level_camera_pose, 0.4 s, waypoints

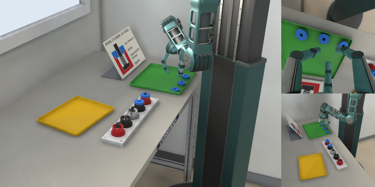R 166 678 1597, -1 100 -1, -61 -1 -80, 48, tips 0 -33 152, 28 16 153, -28 16 153. Base. Camera 1576, 0 45 90, 100 -1 0
R541669649499600499439499420048t500500500i500500500m500500500 B500500500

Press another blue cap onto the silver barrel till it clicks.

R555676670500600500422500438048i500500499
